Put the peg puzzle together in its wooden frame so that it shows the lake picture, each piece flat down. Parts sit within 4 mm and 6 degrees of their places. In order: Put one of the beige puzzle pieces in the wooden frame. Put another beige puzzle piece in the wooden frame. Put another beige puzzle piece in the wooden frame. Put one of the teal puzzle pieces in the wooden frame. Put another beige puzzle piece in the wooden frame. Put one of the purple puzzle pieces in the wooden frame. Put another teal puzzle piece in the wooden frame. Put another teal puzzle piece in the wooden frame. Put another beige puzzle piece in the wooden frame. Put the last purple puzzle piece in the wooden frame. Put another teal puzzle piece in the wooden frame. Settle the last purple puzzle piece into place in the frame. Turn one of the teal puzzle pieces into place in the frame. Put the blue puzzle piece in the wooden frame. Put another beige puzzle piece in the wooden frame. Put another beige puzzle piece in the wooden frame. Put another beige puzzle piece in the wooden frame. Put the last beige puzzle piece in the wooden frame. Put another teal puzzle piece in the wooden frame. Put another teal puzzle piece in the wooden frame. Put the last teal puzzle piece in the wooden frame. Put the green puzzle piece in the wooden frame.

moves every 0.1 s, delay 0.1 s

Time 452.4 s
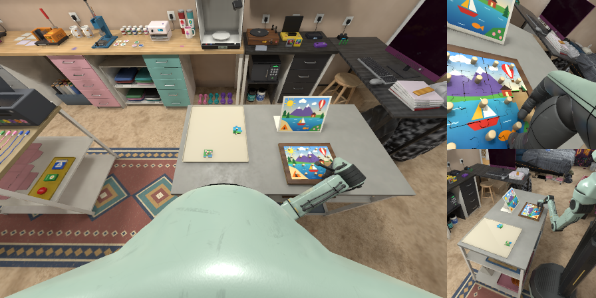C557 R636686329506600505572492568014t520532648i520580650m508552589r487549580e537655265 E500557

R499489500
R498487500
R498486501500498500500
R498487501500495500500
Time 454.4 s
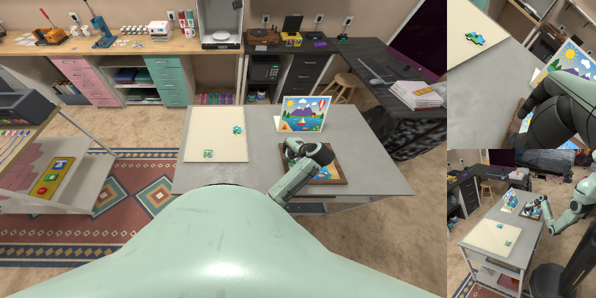C557 R579676355500600505495495600014t520533648i520580650m508552589r487549580e524658271 E500557

R460501525500483501500
R462501527500483500500
R463501530500484500500
R464501532500484501500
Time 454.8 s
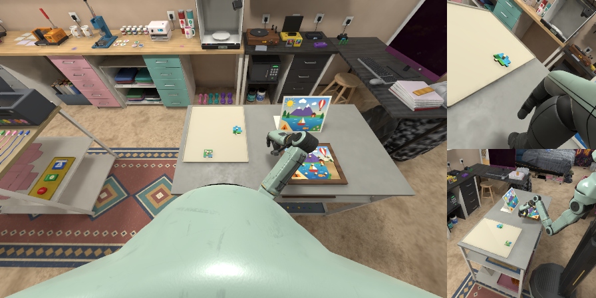C557 R561676367499600504469496595014t520533648i520580650m508552589r487549580e522657278 E500557

R465501534500485501500
R466501535500486500500
R466501536500486500500
R467502536500486500500
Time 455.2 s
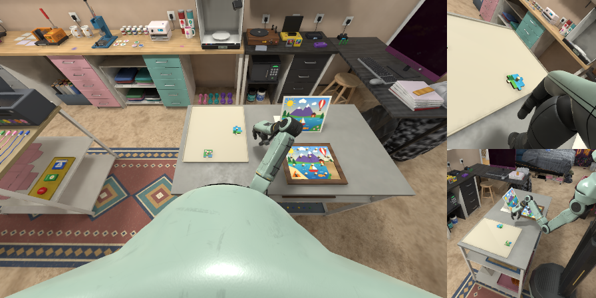C557 R545677382498600503449497586014t520533648i520580650m508552589r487549580e522652290 E500557

R468504536500486500500
R469504537501485500500
R471504537501484500500
R472504535500484500500
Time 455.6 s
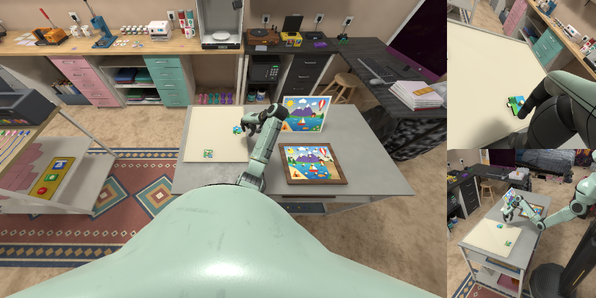C557 R531678398498600501430497571014t520533648i520580650m508552589r487549580e521643304 E500557

R475505530500484500500
R480505524501484500500
R487505516501486500500
R493505509501489500500
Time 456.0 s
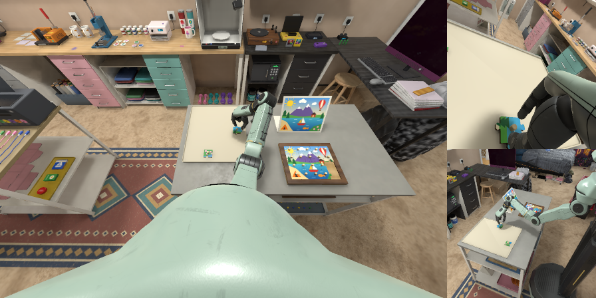C557 R520680410498600500415498552014t520533648i520580650m508552589r487549580e520632317 E500557

R496507505501492500500
R498509502500495500500
R499511500500497500500
R499512500
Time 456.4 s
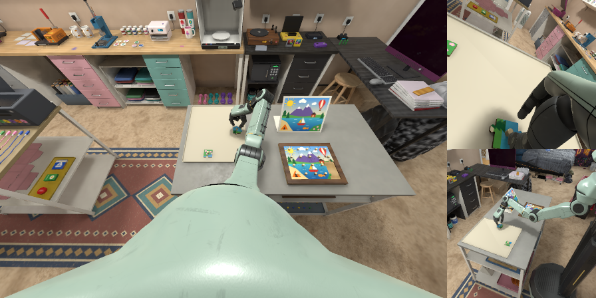C557 R519683412498600500409498542014t520533648i520580650m508552589r487549580e520628320 E500557

R499510500
R499509499
R499507499
R499506500
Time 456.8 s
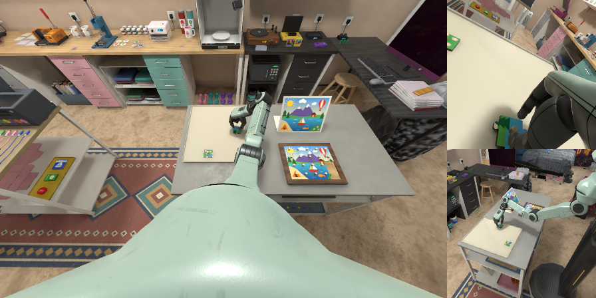C557 R519687412497600500409498542014t520533648i520580650m508552589r487549580e520628320 E500557

R499504500
hold
R499501499
hold
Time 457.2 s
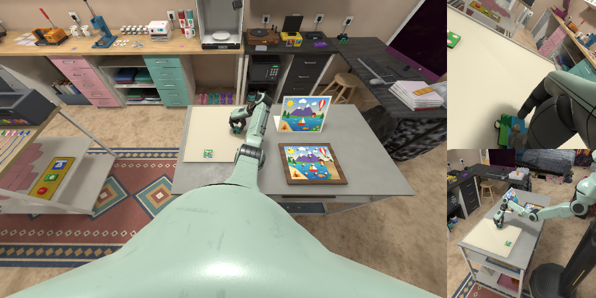C557 R519688412498600500409498542014t520533648i520580650m508552589r487549580e520628320 E500557

hold
R499501500
hold
R499502500500500499500
R500503501
hold
R500502500
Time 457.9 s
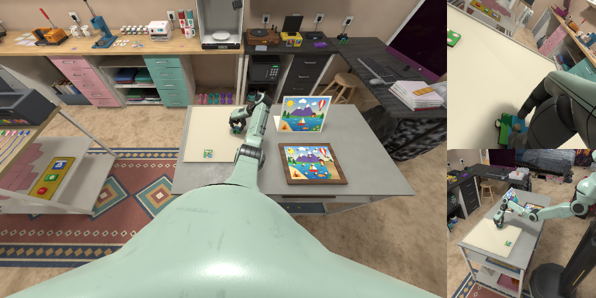C557 R519689412498600500409498542014t520533648i520580650m508552589r487549580e520628320 E500557

hold
hold
hold
R499501500499500500500t500502500i500497500
Rt500504500i501495500
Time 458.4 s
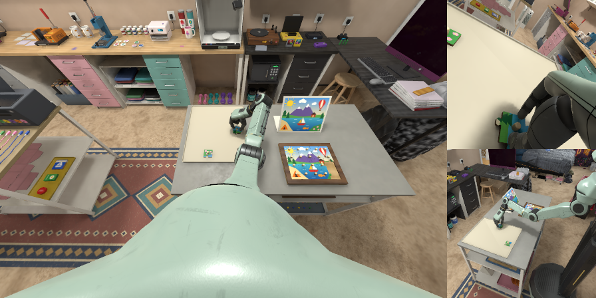C557 R519689412498600500409498542014t520533648i520579650m508552589r487549580e521627321 E500557

hold
Rt500503500i501495500
Rt500503500i500496500
Rt500503500i500496500
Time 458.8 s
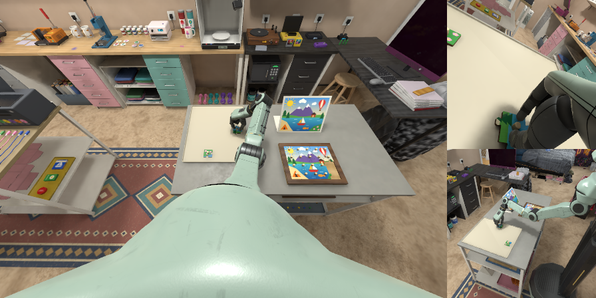C557 R519689412498600500409499542007t520537648i521574650m508552589r487549580e521627321 E500557

Rt499503500i500495500
R499500499t499503500i500495500
R499497499t500504500i501495500
R499494499t500504500i501495500
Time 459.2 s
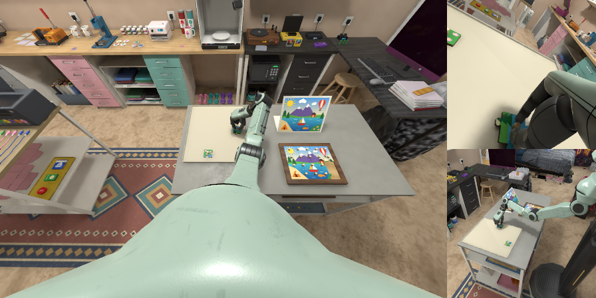C557 R519689412498600500409499542001t519540648i522569650m508552589r487549580e521627320 E500557

R498490500t501503499i501496498r500500499
R498487500500501500500t501508497i501491496m500500497r500500497
R499486500500504500500t502512496i502488495m500500496r500500496
R500489498500508500500
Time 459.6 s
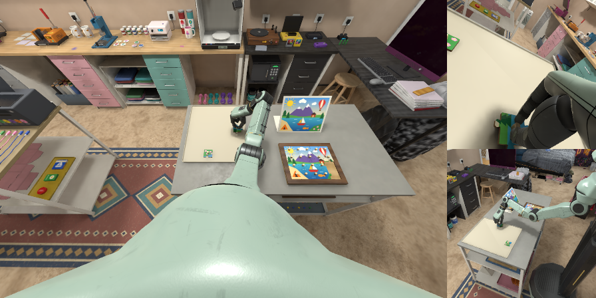C557 R519684412498600500410498543000t519541648i522567650m508552587r487549578e520628320 E500557

R503492495500513500500m500500496r500500497
R507495492499517500500m500500496r500500497
R510495488500518500500m500500496r500500497
R513496485500518499500m500500496r500501497
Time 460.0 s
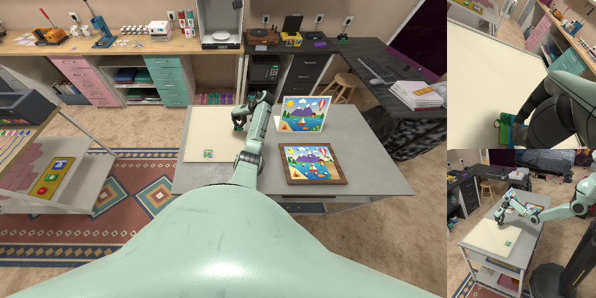C557 R522680410498600500421499561000t520541648i522566650m508553582r487549574e519637312 E500557

R516497482500519499500m500500496r500501497
R519497479500519500500
R522498476499518500500m500501497r500501497
R524498475499518500500
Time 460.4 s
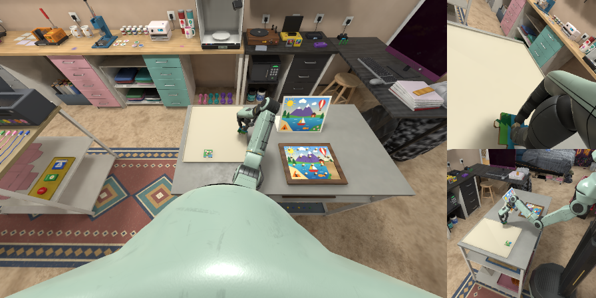C557 R531678401498600501442498581000t520541648i522566650m508553578r487550570e519646300 E500557

R525499474500518499500
R526499474500518499500m500501499r500501498
R528499473499518500500
R530499474499518500500
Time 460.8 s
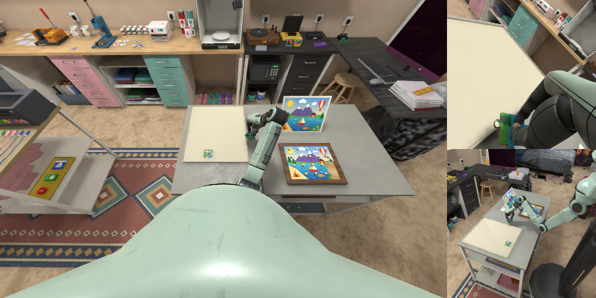C557 R544676389499600502467498594000t520541648i522566650m508554576r486551568e520653289 E500557

R530500474499518499500
R530500474499518499500
R529500475499519499500
R529500477499519499500
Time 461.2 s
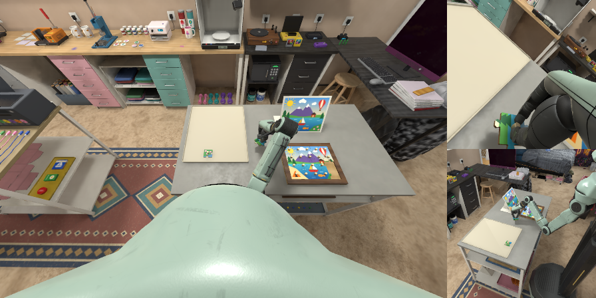C557 R558676377499600501495498600000t520541648i522566650m508554576r486551567e520656281 E500557

R528501479500518499500
R528501481500518500500
R527501484499518500500
R527501487499518499500
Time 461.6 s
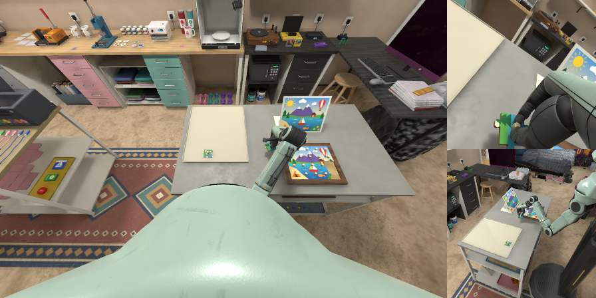C557 R572676367499600502523498597000t520541648i522566650m508554576r486551567e520658276 E500557

R528501487499519499500
R529501487500519499500
R531500487500518499500
R533500487499518499500
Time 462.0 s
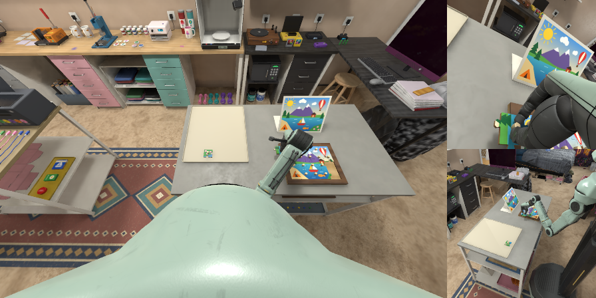C557 R585676360500600502550499587000t520541648i522566650m508554576r486551567e522658275 E500557

R536501488499519499500
R537502488500519499500
R538501488500518499500
R538500488500518499500
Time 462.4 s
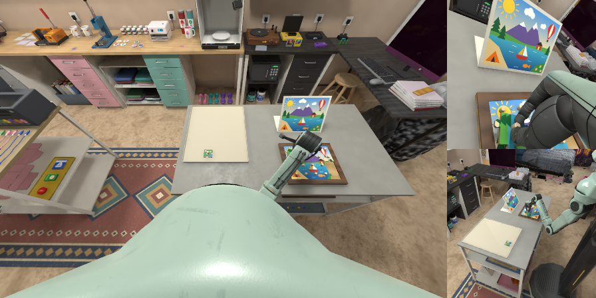C557 R602676354500600501572499569000t520541648i522566650m508554576r486551567e527656276 E500557

R538501488499518499500
R537501489499518499500
R536501490500519499500
R536501490500519498500
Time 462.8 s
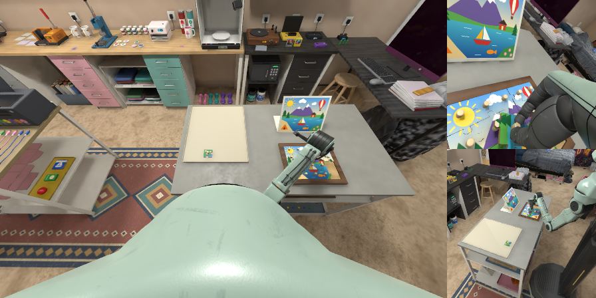C557 R619676348500600501589499546000t520541648i522566650m508554576r486551567e534652279 E500557

R534501490500518498500
R532501491500518499500
R530501492499519499500
R528502493499519499500
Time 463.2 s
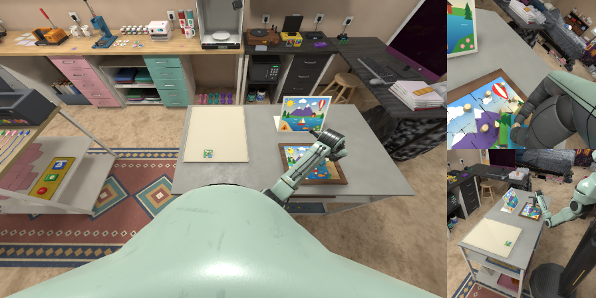C557 R634676343501600501598499519000t520541648i522566650m508554576r486551567e541647283 E500557

R525502495500518499500
R522502495500518499500
R518502496500518499500
R513502497499518499500
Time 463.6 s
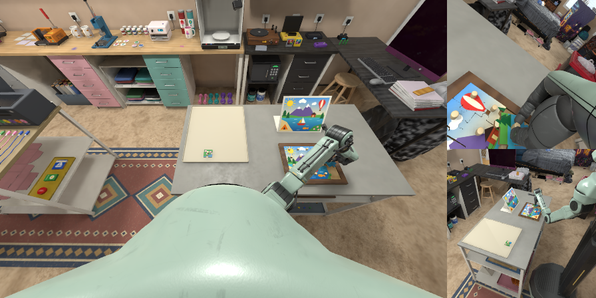C557 R644677340502600500600498491000t520541648i522566650m508554576r486551567e547641288 E500557

R508503498499515499500
R505503499500512499500
R502502499500510500500
R500501500500507500500t503512497i501490497
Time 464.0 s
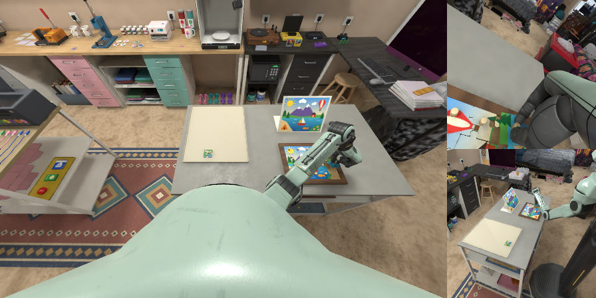C557 R648678339502600500595498469000t520541648i522566650m508554576r486551567e550636292 E500557

R499505500499504499500
R498508500
R498508500500501500500
R498508500
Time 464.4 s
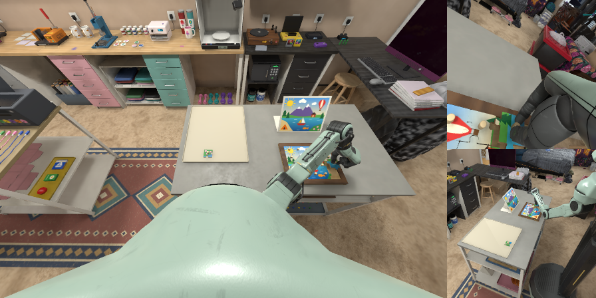C557 R648681339502600499593497464000t521542648i522567650m508554576r486551567e550636292 E500557

R499506500
R498505500
hold
hold
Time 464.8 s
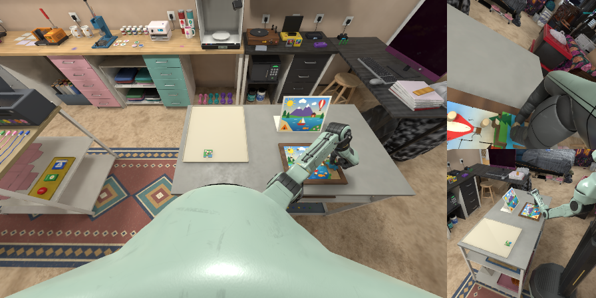C557 R648683339502600499593498464000t521542648i522567650m508554576r486551567e550636292 E500557

R499500500t501510497i502488496
hold
hold
R499500500500499500500
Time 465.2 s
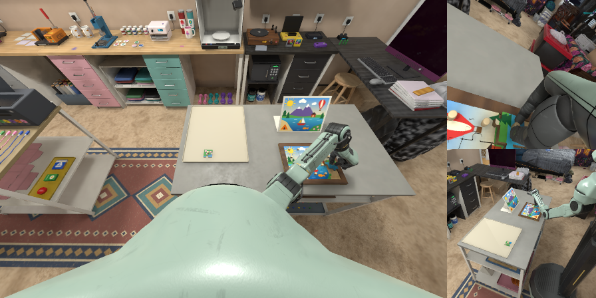C557 R648683339502600499593498464000t520542648i522567650m508554576r486551567e550636292 E500557

R499501500499499500500
R499502500498499499500
R499502500498499499500
R499502500498499499500
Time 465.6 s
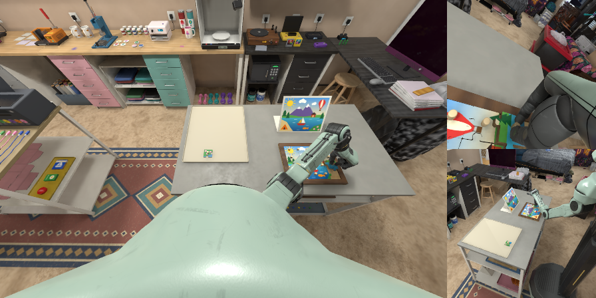C557 R648684339503600497594496465000t520542648i522567650m508554576r486551567e550636293 E500557

R499501500498499499500
R499501500
R499501500499499500500
hold
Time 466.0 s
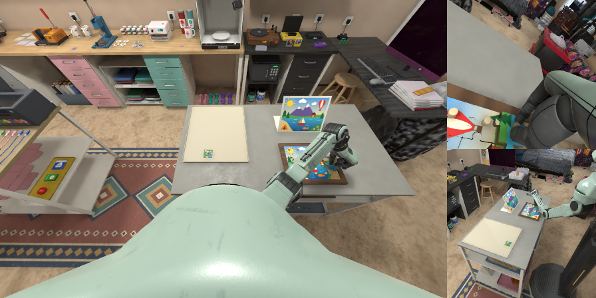C557 R648684339503600495594495466000t520542648i522567650m508554576r486551567e550635293 E500557

hold
R499500500
hold
Rt500510497
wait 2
